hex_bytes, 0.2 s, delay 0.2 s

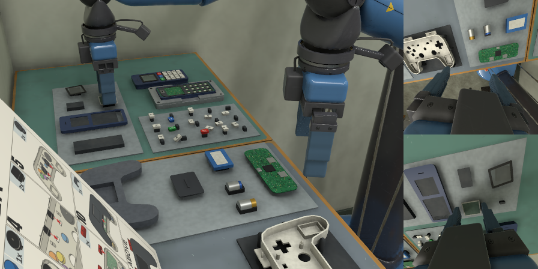R -201 421 873, 1 100 0, -32 0 95, 50. L 158 338 532, 0 100 0, 8 0 100, 94. Camera 448, 1 51 86, 100 -1 0

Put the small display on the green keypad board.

801800800800800800790801800800800800800000
